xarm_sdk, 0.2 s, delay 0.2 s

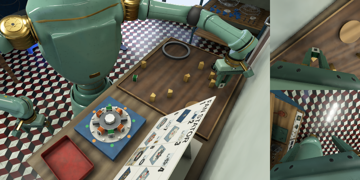R 247 -349 664, 0 0 -100, -50 -87 0, 110. L 565 457 906, 1 0 -100, -41 -91 0, 23. Base. Camera 863 -155 1491, -57 33 -75, 48 88 1
right.set_servo_cartesian([247.0, -349.5, 663.6, 180.0, 0.2, -29.8])
right.set_gripper_position(850)
left.set_servo_cartesian([565.0, 456.7, 905.6, 180.0, -0.4, -24.1])
left.set_gripper_position(176)
base.move(0.0, 0.0, 0.0)

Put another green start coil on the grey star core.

right.set_servo_cartesian([246.9, -349.5, 663.6, 180.0, 0.2, -29.8])
left.set_servo_cartesian([531.7, 379.3, 920.5, 179.9, -0.5, -35.6])
left.set_gripper_position(100)
base.move(0.2, -0.1, 0.0)
